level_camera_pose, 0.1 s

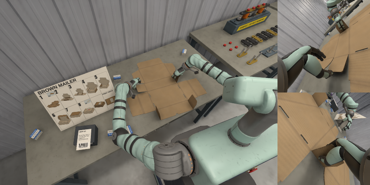R 279 870 722, -7 99 16, -93 0 -37, 0, tips 13 34 102, 18 44 104, 3 44 104. L -25 834 626, 20 93 31, -50 37 -78, 44, tips 12 -11 104, 18 -68 105, 3 -68 105. Base. Camera 896, -1 83 56, 100 2 0
R570717430493599516407500463000t500500500i500500500m500500500 L494708407520593531450537422044t500500500i500500500m500500500 B500500500

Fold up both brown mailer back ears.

R570718431493599516407500463000t502520490i499484492m501492496 L492712409520593532451537421044m500500501
